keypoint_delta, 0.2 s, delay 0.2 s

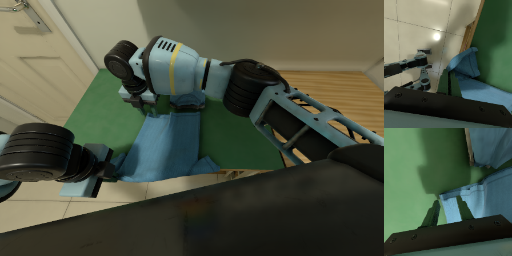R -168 396 314, 0 100 0, 99 0 -13, 40. L -232 396 72, 1 100 1, 4 -1 100, 3. Base. Camera 431, 0 85 52, 100 0 0

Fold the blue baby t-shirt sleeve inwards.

R505512496 L500500500500500495500500504
